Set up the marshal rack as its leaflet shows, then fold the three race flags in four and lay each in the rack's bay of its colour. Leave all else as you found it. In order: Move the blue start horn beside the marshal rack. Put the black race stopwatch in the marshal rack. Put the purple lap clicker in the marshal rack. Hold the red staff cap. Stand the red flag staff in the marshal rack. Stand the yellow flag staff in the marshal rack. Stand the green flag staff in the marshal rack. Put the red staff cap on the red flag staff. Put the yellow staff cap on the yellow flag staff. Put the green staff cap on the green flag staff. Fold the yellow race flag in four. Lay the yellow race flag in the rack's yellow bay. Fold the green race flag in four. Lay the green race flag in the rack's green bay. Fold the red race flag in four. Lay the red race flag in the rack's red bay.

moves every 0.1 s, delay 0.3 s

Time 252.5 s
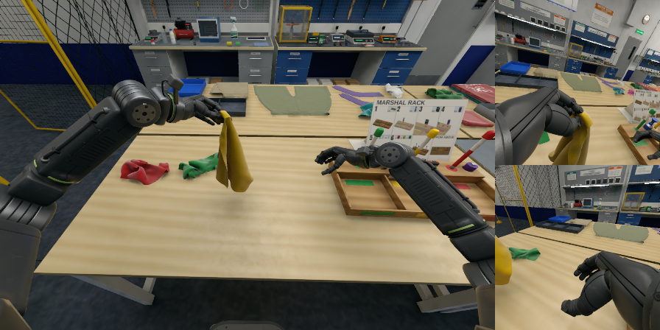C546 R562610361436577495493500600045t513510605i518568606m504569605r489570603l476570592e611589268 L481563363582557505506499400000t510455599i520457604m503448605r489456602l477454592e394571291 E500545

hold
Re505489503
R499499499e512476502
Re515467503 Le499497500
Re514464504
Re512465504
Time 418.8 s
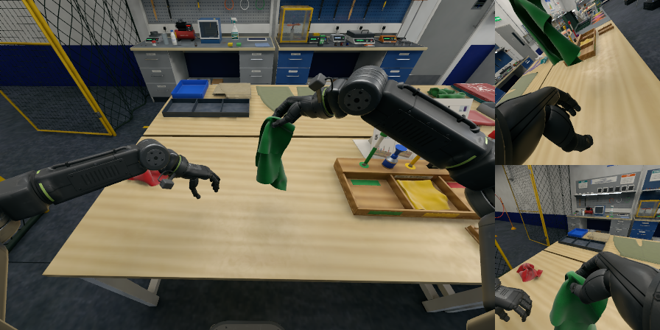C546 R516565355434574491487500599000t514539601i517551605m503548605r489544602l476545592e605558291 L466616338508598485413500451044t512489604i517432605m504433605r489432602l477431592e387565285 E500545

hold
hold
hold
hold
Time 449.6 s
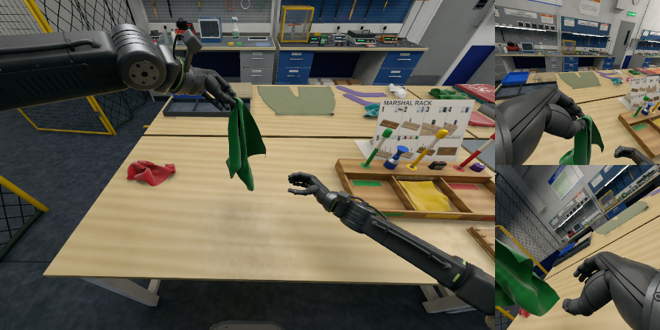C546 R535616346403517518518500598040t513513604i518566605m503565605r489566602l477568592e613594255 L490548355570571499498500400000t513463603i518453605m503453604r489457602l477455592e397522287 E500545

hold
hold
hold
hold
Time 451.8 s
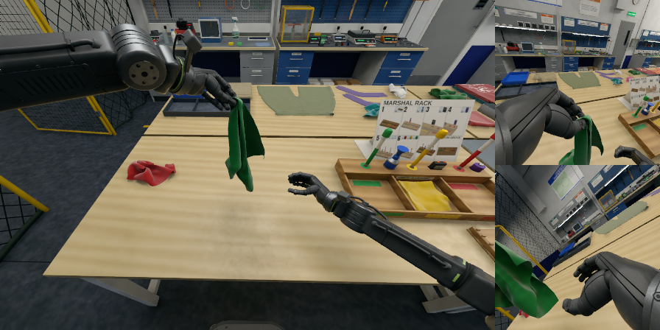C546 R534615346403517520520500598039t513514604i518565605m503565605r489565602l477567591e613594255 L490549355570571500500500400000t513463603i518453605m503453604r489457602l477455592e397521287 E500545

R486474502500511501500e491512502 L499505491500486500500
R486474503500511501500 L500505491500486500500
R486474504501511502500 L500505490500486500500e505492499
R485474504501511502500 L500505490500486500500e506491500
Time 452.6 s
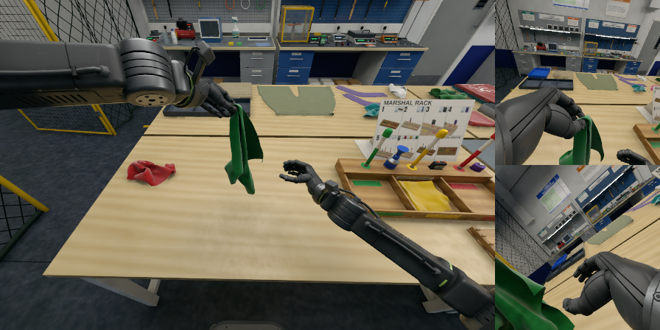C546 R527601349409515539540500592038t513514604i518565605m503564605r489565602l477567591e606602256 L490552351568571518527499404000t513463603i518453605m503453604r489457602l477455592e399516285 E500545

R498494500 L502507491500486500500
L502507491500486500500
L502506491501487500500
L501505493501489500500
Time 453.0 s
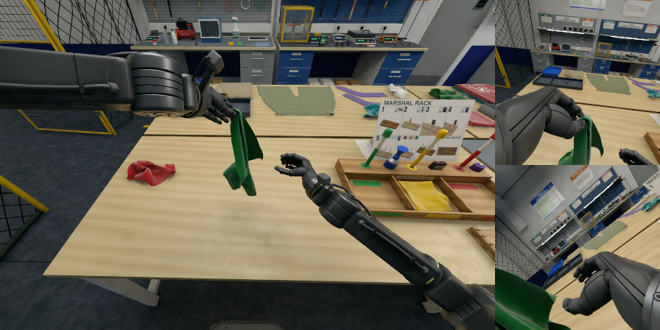C546 R524596351412514546546500589038t513514604i518565605m503564605r489565602l477567591e603605258 L489554349565570528541499409000t513463603i518453605m503453604r489457602l477455592e402515287 E500545

L500504494500491500500
hold
hold
hold
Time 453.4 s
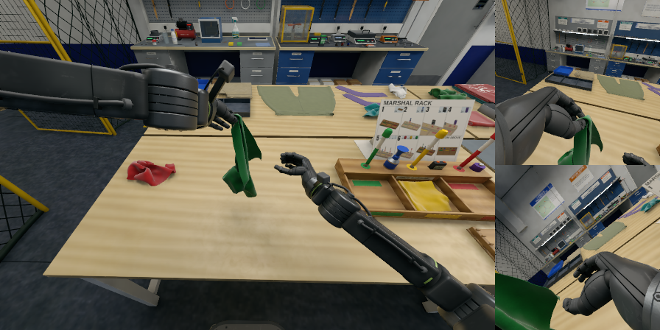C546 R524595351412514546547500588038t513514604i518565605m503564605r489565602l477567591e603605259 L490556347561570538553500415000t513463603i518453605m503453604r489457602l477455592e405513289 E500545

hold
hold
hold
hold
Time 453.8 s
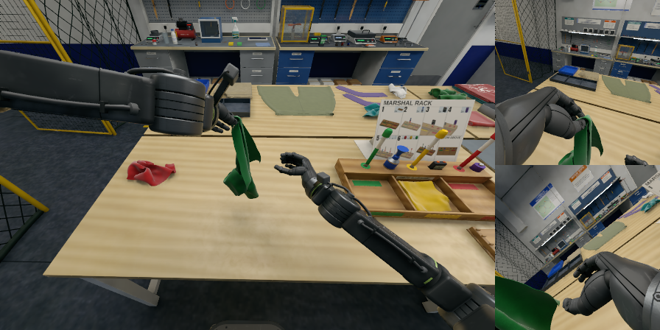C546 R524595351412514546547500588038t513514604i518565605m503564605r489565602l477567591e603605258 L490556347559570539556499417000t513463603i518453605m503453604r489457602l477455592e406513289 E500545

hold
hold
hold
hold
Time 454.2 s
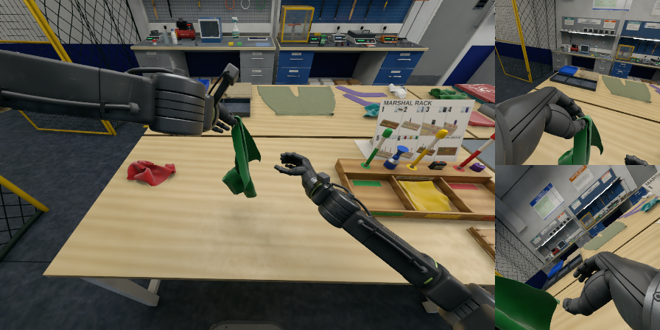C546 R524595351412514546547500589038t513514604i518565605m503564605r489565602l477567591e603605259 L490556347559570539556499417000t513463603i518453605m503453604r489457602l477455592e406513289 E500545

hold
hold
hold
hold
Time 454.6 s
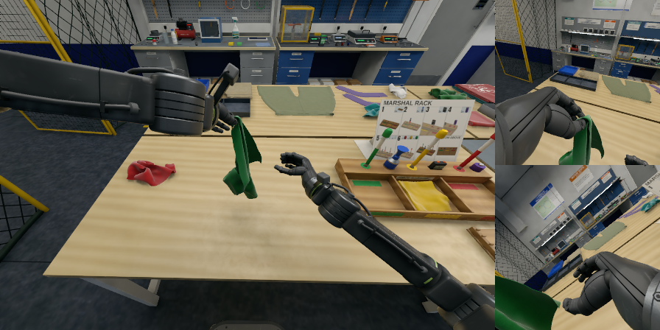C546 R524595351412514546547500589038t513514604i518565605m503564605r489565602l477567591e603605259 L490556347559570539556499417000t513463603i518453605m503453604r489457602l477455592e406513289 E500545

hold
hold
hold
hold
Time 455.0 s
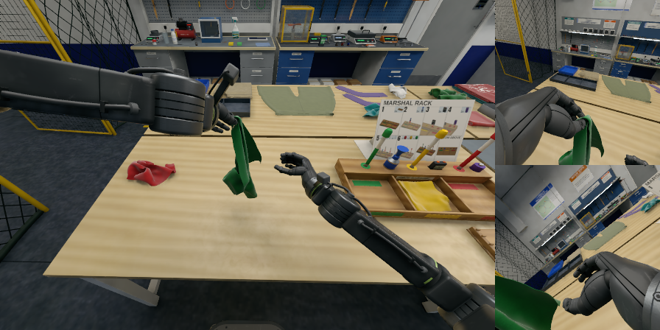C546 R524595351412514546547500589038t513514604i518565605m503564605r489565602l477567591e603605259 L490556347559570539556499417000t513463603i518453605m503453604r489457602l477455592e406513289 E500545

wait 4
R496499501
R492499503
R487499505
R483500507
R480501508
R479501508
R479501508
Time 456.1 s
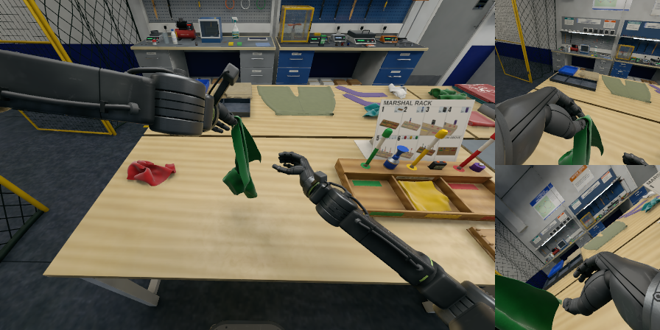C546 R521595352412514546546500589038t513514604i518565605m503564605r489565602l477567591e600606261 L490556347559570539556499417000t513463603i518453605m503453604r489457602l477455592e406513289 E500545

R480501507
R479501508501500499500
R479501508
R482500508
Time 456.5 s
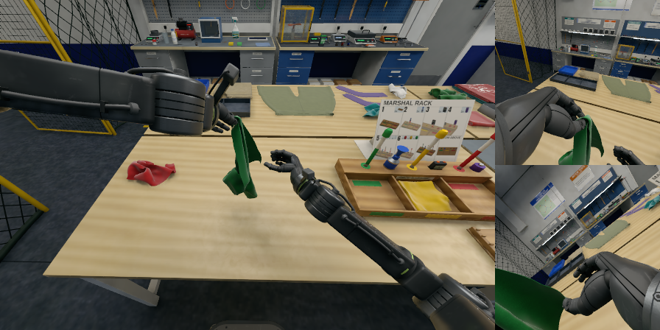C546 R515596355412514546547500589038t513514604i518565605m503564605r489565602l477567591e594609265 L490556347559570539556499417000t513463603i518453605m503453604r489457602l477455592e406513289 E500545

R486500505e489502511
R491501502
R496500500
hold
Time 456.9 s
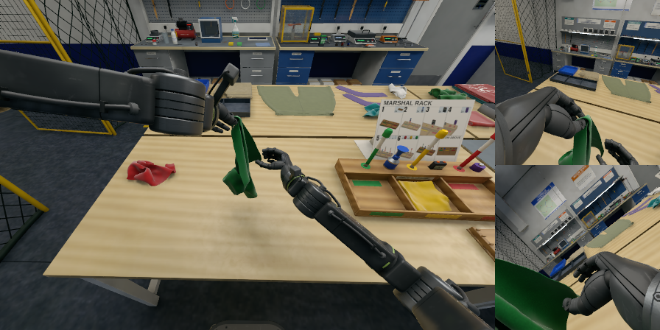C546 R509596358412514546547499589038t513514604i518565605m503564605r489565602l477567591e589612269 L490556347559570539556499417000t513463603i518453605m503453604r489457602l477455592e406513289 E500545

hold
hold
hold
hold
hold
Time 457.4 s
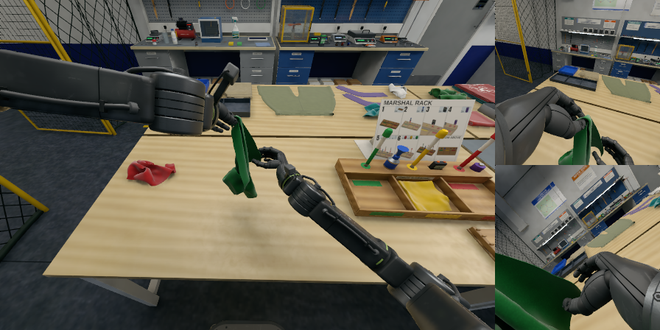C546 R507596358412514546547499589037t513514604i518564605m503564605r489564602l477565592e588611270 L490556347559570539556499417000t513463603i518453605m503453604r489457602l477455592e406513289 E500545

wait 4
Rt500501500i500499500m500499500r500498500l500497500
Rt500502500r500497500
R499499500t500507500i500497500m500498500
Rt500502500m500498500
Rt500503500m500499500
Rt500499500m500499500
Rt500501500i500499500m500499500r500498500l500498500
Rm500500501r500496500l500496500
R499500499t500506499i500497500m500499500
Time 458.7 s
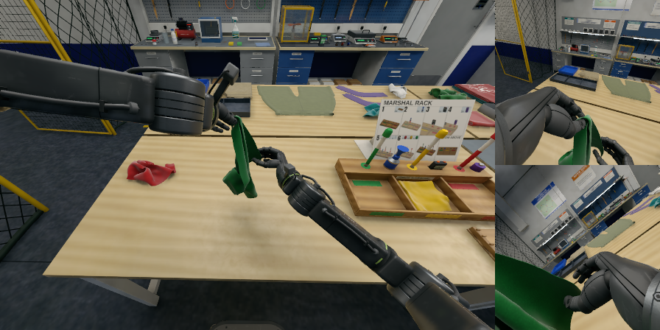C546 R507596359412514546547499588031t513518604i518561605m503561605r490561602l477563591e588611270 L490556347559570539556499417000t513463603i518453605m503453604r489457602l477455592e406513289 E500545

Rt500502500i500497500m500497500r500498500
Rt500503500i500498500m500498500
Rt500499501
R500499499t500501500i500499500r500497500l500497500
Rt500506499i500496500m500498500
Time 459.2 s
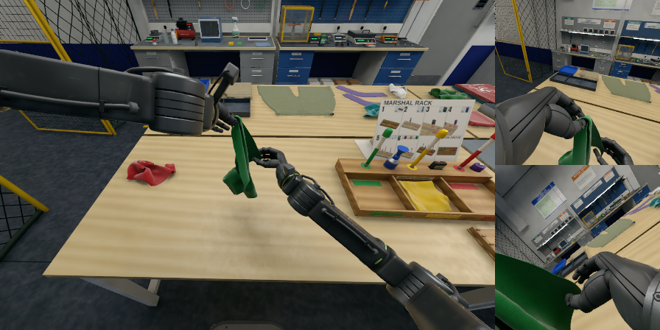C546 R507596359412514546547499588025t513521604i518558605m503560605r490558602l477560592e588611270 L490556347559570539556499417000t513463603i518453605m503453604r489457602l477455592e406513289 E500545

R499499499t500503500i500497500m500496500r500497500l500497500
Rt500503500i500499500m500498500
R499499499t500498501i500499500m500499500
Rt500501500m500499500
Rt500505498i500496499m500497499r500497500l500497500
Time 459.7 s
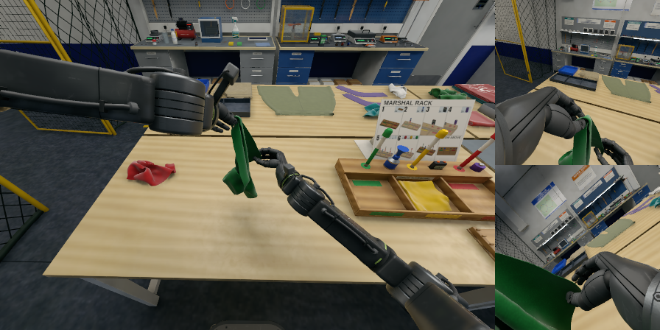C546 R507596359412514546547499589019t513524604i518556605m503557605r490555602l477557592e587611270 L490556347559570539556499417000t513463603i518453605m503453604r489457602l477455592e406513289 E500545

Rt500503500i500497500m500496500
R500499500t500502500i500499500m500499500
Rt500504499i500499499m500499499
Rt500498500i500501500m500499500
Rt500502500i500498500m500498500
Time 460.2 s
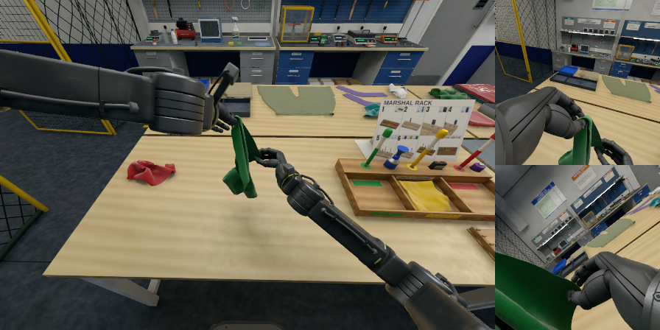C546 R507596359412514546547499588013t513527604i518553605m504554605r490552602l477554592e587611270 L490556347559570539556499417000t513463603i518453605m503453604r489457602l477455592e406513289 E500545

Rt500506499i500497500m500498500r500496500l500496500
Rt501510497i500494499m500497499
Rt500499501i500499501m500498500r500499500l500499500
Rt500497501i500502500m500500501r500498500l500498500
Rt500501500i500500499m500499500r500498500
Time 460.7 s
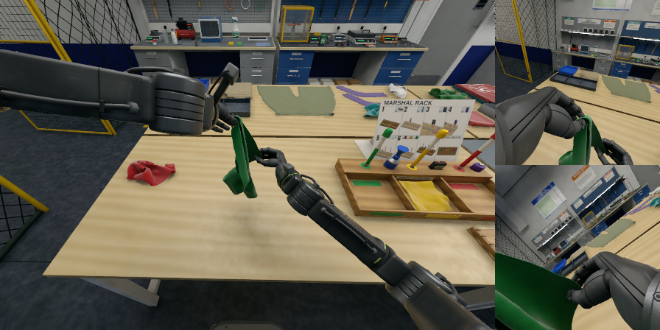C546 R507596359412514546547499588007t513531603i518551605m504552605r490550602l476552592e587611270 L490556347559570539556499417000t513463603i518453605m503453604r489457602l477455592e406513289 E500545

Rt501509497i500496498m500497499r500497500l500497500
Ri500495499
R499500499
Rr500499500
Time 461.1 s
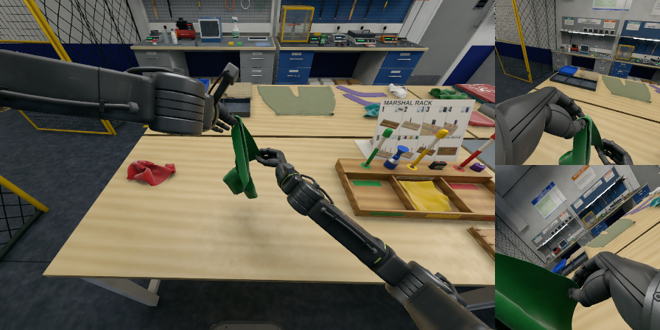C546 R507596359412514546547499588005t513533603i518550604m504551605r490548602l476550592e587611270 L490556347559570539556499417000t513463603i518453605m503453604r489457602l477455592e406513289 E500545

Rl501499500
Rr500499500
hold
hold
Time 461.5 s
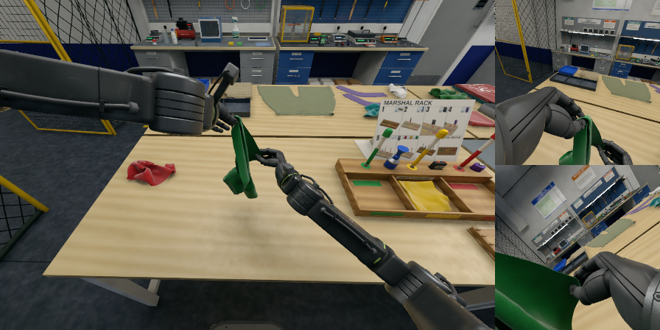C546 R506596359412514546547499589000t513536602i518548604m504549604r490546602l477548592e587612270 L490556347559570539556499417000t513463603i518453605m503453604r489457602l477455592e406513289 E500545

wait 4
Rt500505499
hold
Ri500496499m500499500
Rm500498500r500499500l500499500
Rt500505498i499495499
Rm500497499
Ri499494498r500499500l500499500
Rt501506498r500499500
Rl500499500
hold
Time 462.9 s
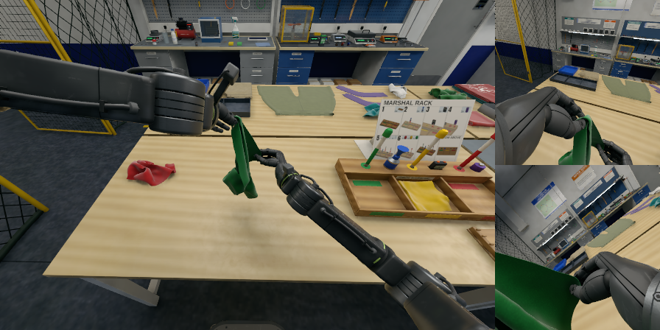C546 R506596359412514546547499588000t513537603i517548605m503548605r490544602l477545592e587612270 L490556347559570539556499417000t513463603i518453605m503453604r489457602l477455592e406513289 E500545

hold
R503499499499499498500 L497501500500502501500
R508498498498497496500 L493504501500505501500
R514496497497495492500 L487508504500510502500
R520494496495493489500 L482512505499514503500e475515490
R523491495494492486500 L479515506499516503500e472517487
R524489494494492485500 L478518506499518503500e472518486
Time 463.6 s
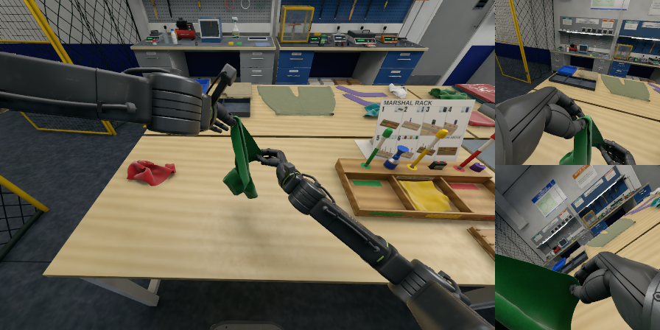C546 R508596359412518544544499590000t513537603i517548605m503548605r490544602l477545592e591609271 L488557347560571536552500415000t513463603i518453605m503453604r489457602l477455592e404514288 E500545

R524489493494491484500 L478520506499518503500
R523489493494491485500 L479523506499518504500
R521488493493491485500 L481525506499518504500
R520487492493491485500 L483526505499518504500
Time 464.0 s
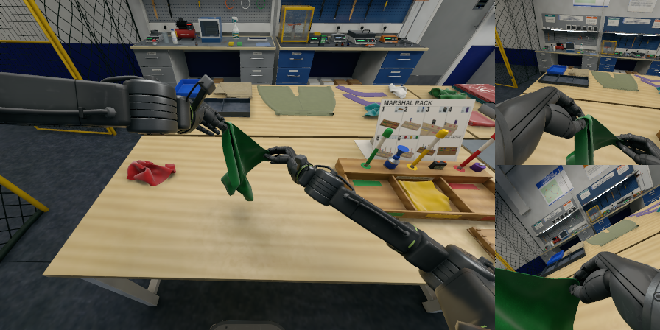C546 R515594357413534535537499593000t513537603i517548605m503548605r490544602l477545592e603595275 L482563349563574524535500406000t513463602i518453605m503453604r489457602l477455592e395520284 E500545

R518486492494491484500 L484528506499518504500
R516486492496490484500t501507497 L484528506500518504500
R514485494497490484500 L486526505500516503500
R513484495498490484500 L489522504500513502500e494515501
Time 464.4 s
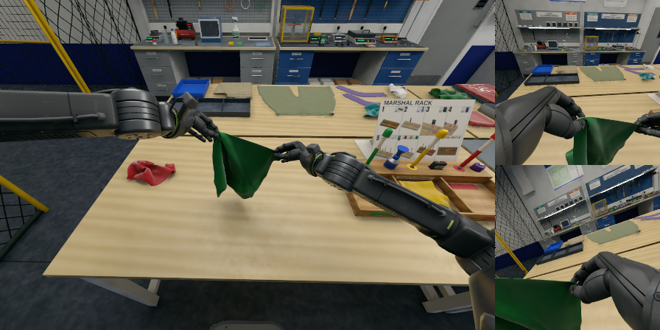C546 R522591355417550524527500596000t513537603i517548605m503548605r490544602l477545592e611581276 L476572351563577510516500401000t513463602i518453605m503453604r489457602l477455592e390525282 E500545

R513484496498490484500 L493514502500509501500
R513484495498490484500 L496507501i499506498
R511483495498489484500
R510482495497490485500
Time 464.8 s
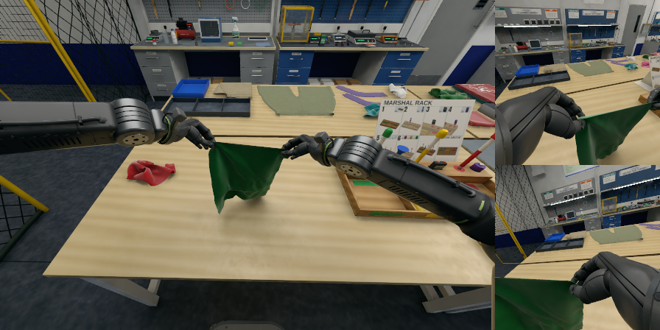C546 R527586353426567512516499599000t513537603i517548605m503548605r490544602l477545592e613571277 L473580352562579499499500400000t513462602i518452605m503453604r489457602l477455592e388530282 E500545

R507484495498491486500
R505487495498493489500
R503491496499495492500
hold
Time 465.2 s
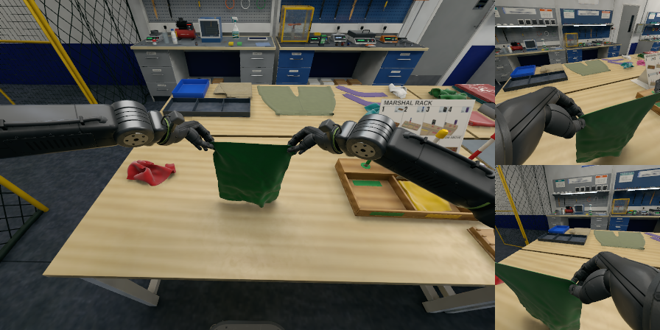C546 R530582351436577504506500600000t514536603i517548605m503547604r490544602l477545592e614565279 L472580352562579499498500400000t514462602i518452605m503453604r489457602l477455592e388530282 E500545

R502497499
hold
hold
R501499499
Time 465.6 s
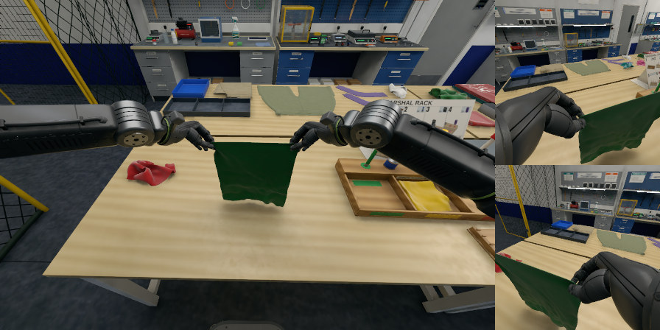C546 R531580351441581500501501600000t515536603i517548605m503547604r490544602l477545592e613563280 L472580352562579499498500400000t514462602i518452605m503453604r489457602l477455592e388530282 E500545

hold
hold
hold
hold
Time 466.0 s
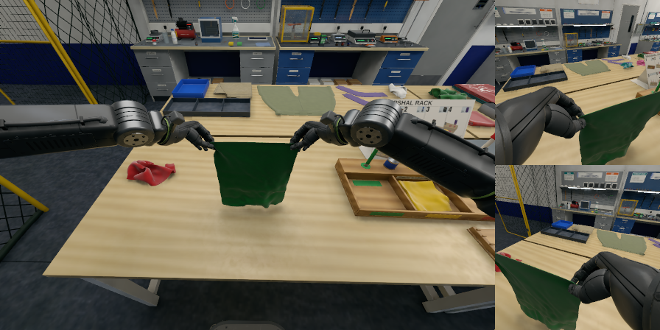C546 R531580351441581500501501600000t515536603i517548605m503547604r490544602l477545592e613563280 L472580352562579499498500400000t514462602i518452605m503453604r489457602l477455592e388530282 E500545

hold
hold
hold
hold
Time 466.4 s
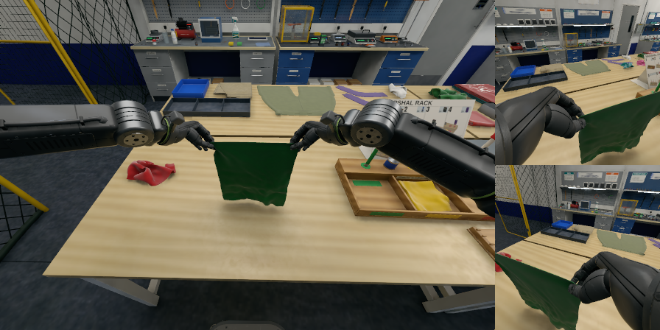C546 R531580351441581500501501600000t515536603i517548605m503547604r490544602l477545592e613563280 L472580352562579499498500400000t514462602i518452605m503453604r489457602l477455592e388530282 E500545

hold
hold
hold
hold
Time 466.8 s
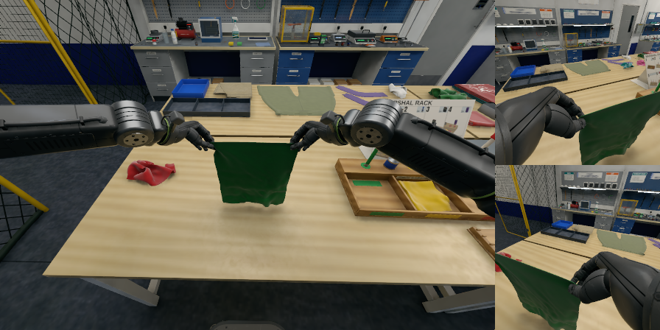C546 R531580351441581500501501600000t515536603i517548605m503547604r490544602l477545592e613563280 L472580352562579499498500400000t514462602i518452605m503453604r489457602l477455592e388530282 E500545

hold
hold
hold
hold
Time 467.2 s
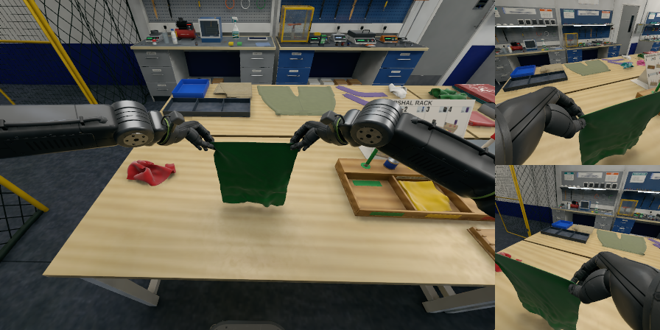C546 R531580351441581500501501600000t515536603i517548605m503547604r490544602l477545592e613563280 L472580352562579499498500400000t514462602i518452605m503453604r489457602l477455592e388530282 E500545

hold
hold
hold
hold
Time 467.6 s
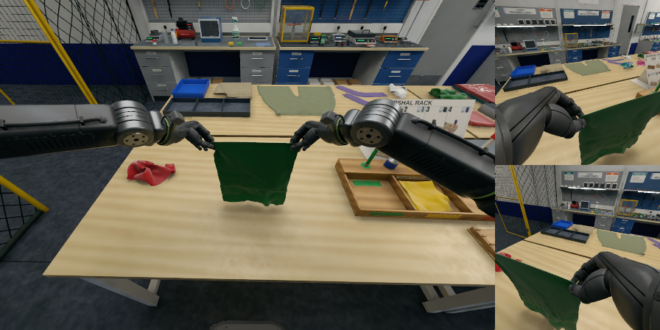C546 R531580351441581500501501600000t515536603i517548605m503547604r490544602l477545592e613563280 L472580352562579499498500400000t514462602i518452605m503453604r489457602l477455592e388530282 E500545

hold
hold
hold
hold
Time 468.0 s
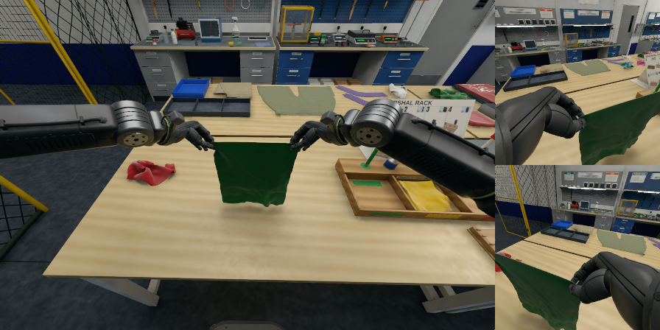C546 R531580351441581500501501600000t515536603i517548605m503547604r490544602l477545592e613563280 L472580352562579499498500400000t514462602i518452605m503453604r489457602l477455592e388530282 E500545

hold
hold
R500500488e506497493 L499499487500499501500
R499500475 L499498474
